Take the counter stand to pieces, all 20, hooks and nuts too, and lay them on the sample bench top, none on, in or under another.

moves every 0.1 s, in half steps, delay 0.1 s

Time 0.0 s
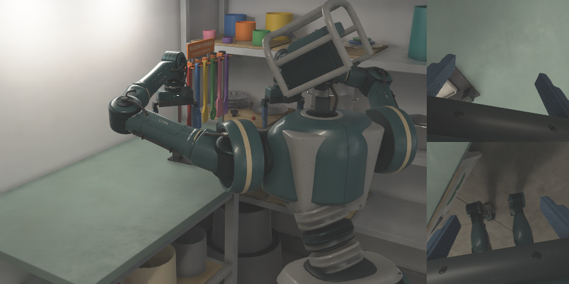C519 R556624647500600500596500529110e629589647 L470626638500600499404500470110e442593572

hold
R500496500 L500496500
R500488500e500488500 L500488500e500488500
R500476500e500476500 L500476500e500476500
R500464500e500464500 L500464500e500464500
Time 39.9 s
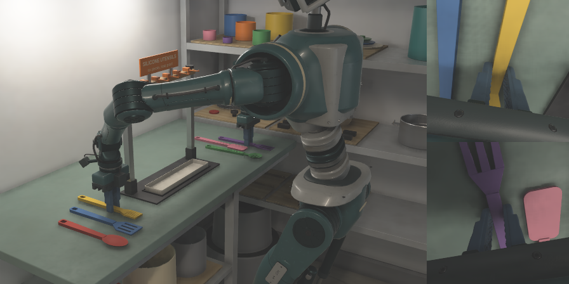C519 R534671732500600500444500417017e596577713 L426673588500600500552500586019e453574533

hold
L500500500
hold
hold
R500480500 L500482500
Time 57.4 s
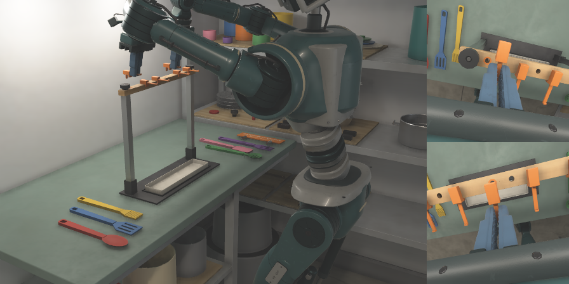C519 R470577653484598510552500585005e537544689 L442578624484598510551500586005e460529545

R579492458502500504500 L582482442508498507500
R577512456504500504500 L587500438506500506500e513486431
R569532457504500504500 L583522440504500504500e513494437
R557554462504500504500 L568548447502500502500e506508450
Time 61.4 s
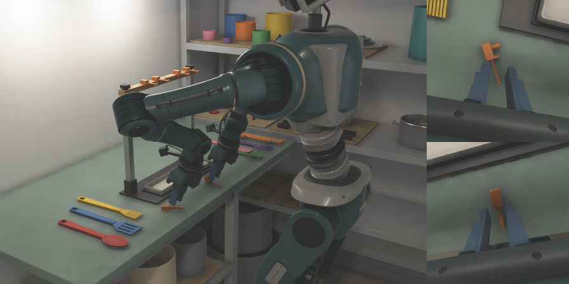C519 R499663634468593520553500585022e540588690 L472665590468593520553500585022e455579523

R495464516498500498504e505468516 L501418514498500498504
R494440522496500496500e508450523 L500410522496500496500
R494408524496500494500e512436527 L500404526496500496500
R494390526496500494500e518432527 L500398528498500496500
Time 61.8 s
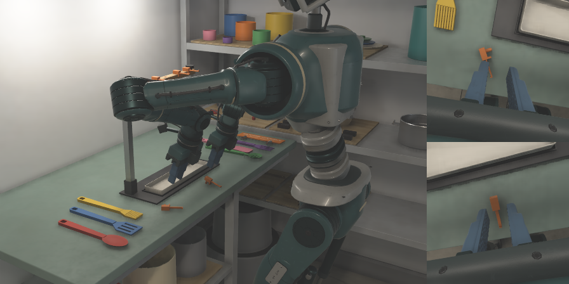C519 R498648638471594518553500585026e542577695 L472645594470594518553500585026e454566523

R494388526496500494500e522428528 L500396530498500496500
R492388527496500494500 L499394534496500494500
R492390527496500494500 L497390536496500494500
R492390529494500494500 L497390536496498494500
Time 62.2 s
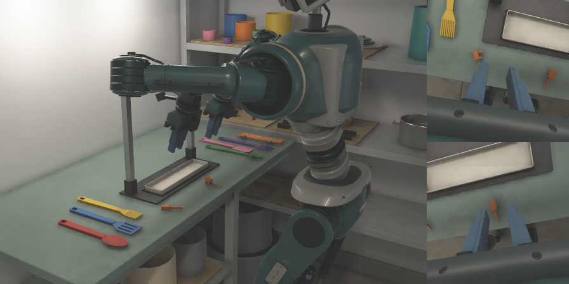C519 R497628643474595516553500585026e545566699 L472626600474595517553500585026e454557525

R492390529494502494500 L495392536496498494500e507438521
R490390531494502494500 L493394538496500494500e508444525
R488392533496500494500 L489396539496500494500e510448527
R483392535496500494500 L487400541496500494500e510454531
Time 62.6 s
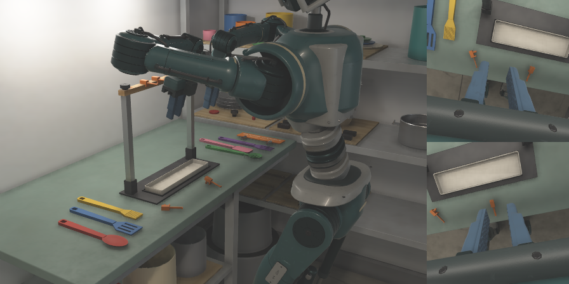C519 R495602650479597512553501585026e553552703 L470600609478597514553499585026e456542531

R479394537496500494500 L483406543496498494500e509460535
R471400540496500494500 L475418544496498494500e509466539
R461412543496500496500 L469432546496500494500
R449436544498500496500 L458452549496500496500
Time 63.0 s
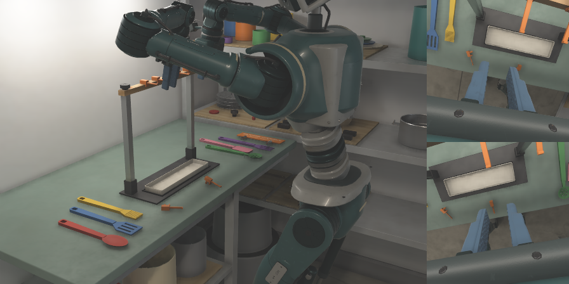C519 R489581658482598509553502585026e554543702 L465583618483598512552499585026e458535539

R441462542500500496500 L452470551496500496500
R439490536502500496500 L448490548
R446510528 L453502541498500498500
R467514516 L470506524
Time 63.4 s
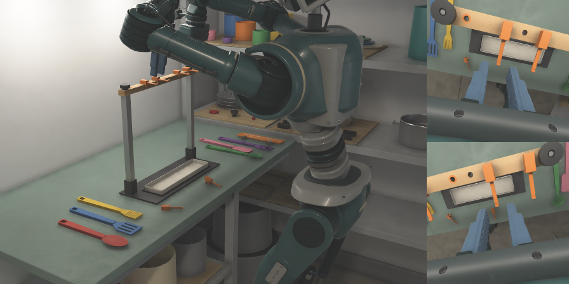C519 R479576665485598509553500585026e550542698 L456579627485598510552500585026e458535547

R487506507500500500500
hold
L500500500
R500502500 L498502500
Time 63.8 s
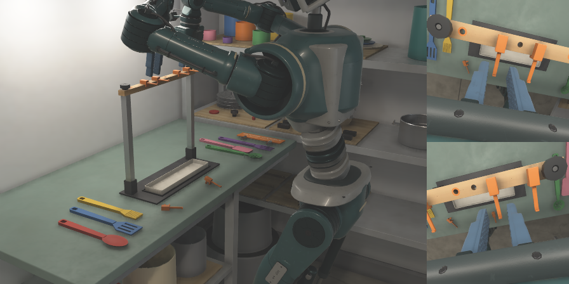C519 R476577666485599509552500585026e547543697 L454579629485599509552500585026e458536550

R498512502e500498500 L498512502
R498524502 L498524502
R496530502 L496532502e496508500
R496532504 L496532502e498506502
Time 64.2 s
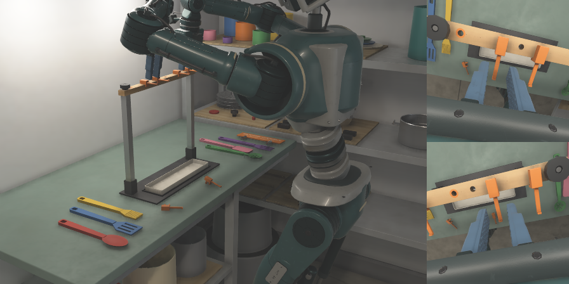C519 R476581666485599509553500585026e548543697 L454583630485598509552500585026e458537550

R496524502500498500500 L496524502
R498514502500498500474 L498516502500500500474
R500506500 L498508502
R500504500
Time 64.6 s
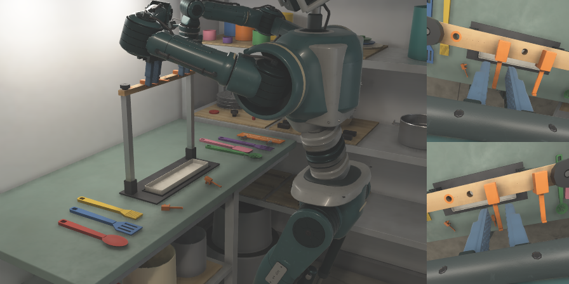C519 R475585667485599509552500586012e548546698 L453587630485599509552500585013e457538550

hold
hold
R500504502 L500494500
L500486500
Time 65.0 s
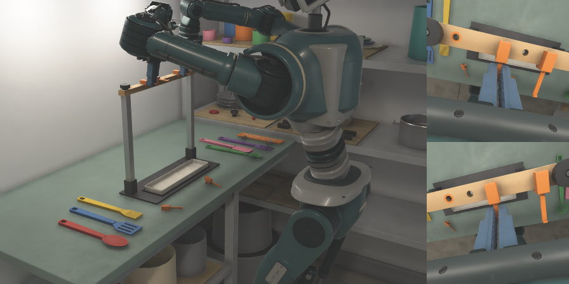C519 R475585667485599509552500586005e547546698 L453588630485599509552500585005e457538550

L502476500
L502468500
L500478500
L496486502
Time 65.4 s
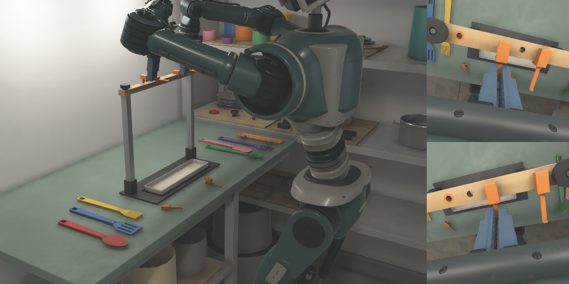C519 R475585667485598509552500586005e547546698 L453583630485598509552500585005e458537550

L485492509
L475498516
L468506522
L466514522
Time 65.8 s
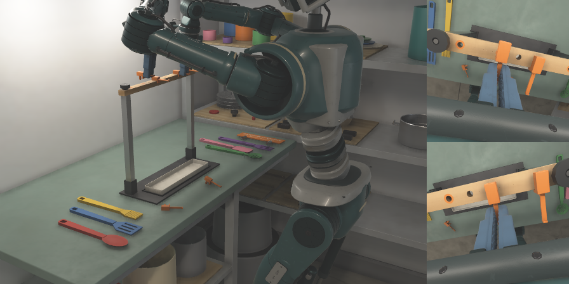C519 R475585667485598509552500586005e548546698 L448582633486599509552500585005e458537553

L477524514
L487528507
L498524502
L500516502
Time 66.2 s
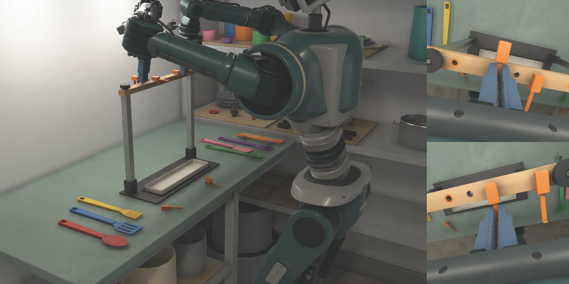C519 R475585667485598509552500586005e548546698 L445586634485599509552500585005e457539555

R500496502 L500508500
R500488502
R500478500
R500468500 L498506500
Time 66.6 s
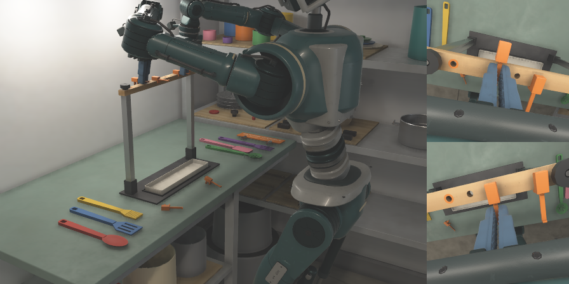C519 R475584667485599508552501585005e547546698 L445587635485598509552500585005e457540554

R500472500 L500496500e504490500
R498476502 L498482500
R500482500 L500462500
R500488500 L502454500
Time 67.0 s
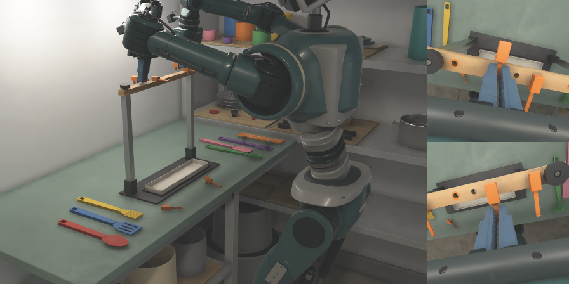C519 R475578667485599509552500586005e547543697 L445583634485599509552500585005e458538555

R500494500 L502468500
hold
hold
hold
R521494486502500502500 L519492487502500502500
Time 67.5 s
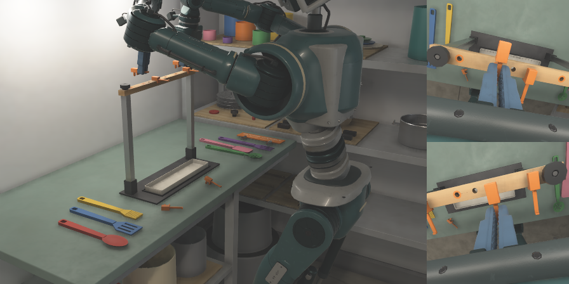C519 R475577667485599509552500586005e547543697 L445579634485599509552500585005e459536555

R544488473 L542484471502500504500
R565486459504500504500e535484517 L568478455504500504500e500478450
R576492453504500506500e537484519 L580482444504500504500e502478444
R576510453504500506500e535494519 L585498440504500506500e502484444
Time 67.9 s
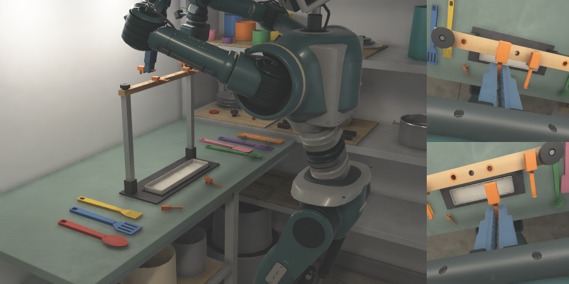C519 R485575661482598511552500586005e553540700 L455576628482598511552500585005e459533546

R569526459502500504500e527504516 L585518440504500506500e502494450
R559550464502500504500 L574544447502500504500e497506460
R548570469502500504500 L562566454502502504500e492516467
R538588477504500504500 L547590463502502504500e489526481
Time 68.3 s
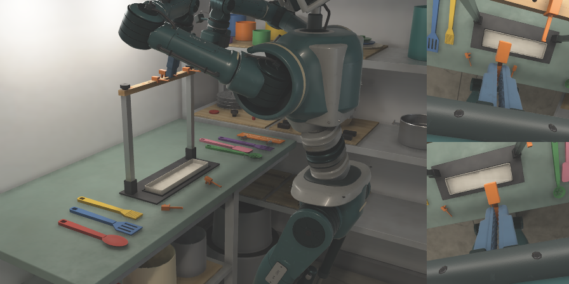C519 R497581653479597513552500586005e557541702 L470579617478597514552500585005e459532538

R529598484504500504500 L536604469504500504500e487536489
R523606488504500504500 L526610476504500504500e484544499
R519612489502500504500 L519612481e485546509
R517614493502500506500 L513614485502500504500
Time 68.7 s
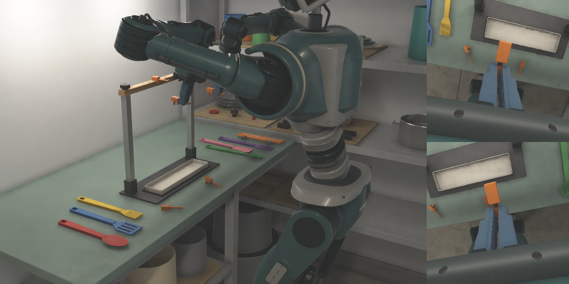C519 R504600650476596515552500585005e557549705 L478600611475595516553500585005e456539536

R512614495502500506500 L509616489502500504500
R510616497504500504500 L507616490502500504500
R508616497504500504500 L505614490504500504500
R508614499e492562493 L503614492
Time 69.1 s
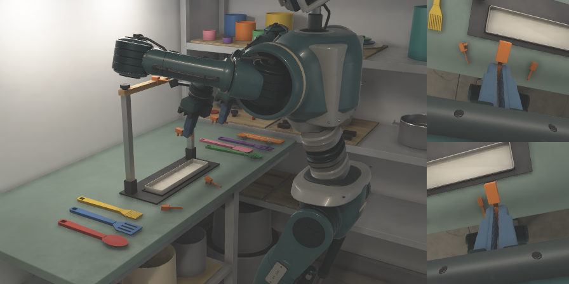C519 R506628648472594518552500585005e555566705 L480627608472594517553500585005e453555541

R508612499502500504500e495560492 L503614492504500502500
R506608500502500504500e497560490 L500616494502500504500
R506602500502500504500 L500614494
R504592500502500504500 L500606494502500502500
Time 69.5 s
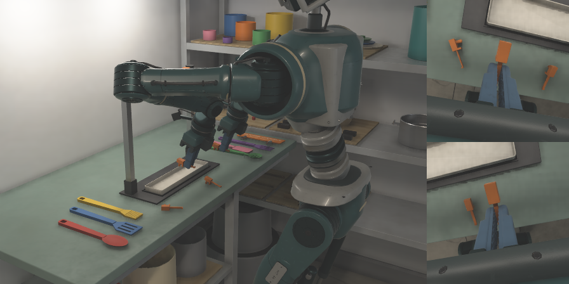C519 R508648648470594519553500585005e554576704 L481648606470593519553500585005e452566544

R504580500 L500594494
R502562500 L500572496
R502544500e499522492 L500548500
R500528500e496510494 L500528500
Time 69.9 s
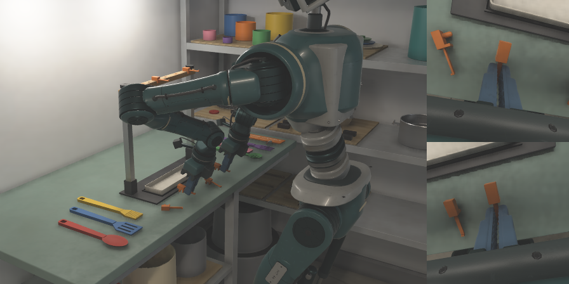C519 R508665648469593520553500585005e555587701 L481667605469593519553500585005e454579546

R502516500500500500517 L498516500500500502517
R500506500
L500502500500500500500
hold
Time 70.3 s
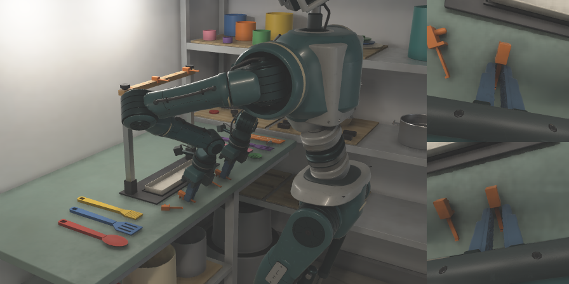C519 R508669649468593520553500585022e554588700 L481672605468593519553500585018e454582547

hold
R500500500
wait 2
R500488500 L500488500
R500474500 L500474500
